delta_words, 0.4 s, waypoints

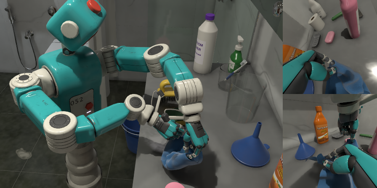R 128 550 597, 78 54 32, 42 -6 -91, 0, tips 11 27 81, 11 37 82, 4 30 41, -7 28 37, -14 28 34. L 121 536 493, -26 97 1, -62 -17 77, 0, tips 8 -26 80, 12 -36 81, 4 -29 42, -6 -28 37, -14 -28 34. Camera 654, 0 58 82, 100 -1 0

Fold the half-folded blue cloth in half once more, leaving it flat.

R left 16 down 1 away 4 tipnear 1 tipleft 2t500511495i501489495m500499501r500500500l500500500 L left 10 up 1 away 4 tipaway 0t502493497i501507497m500500500r500500500l500500500
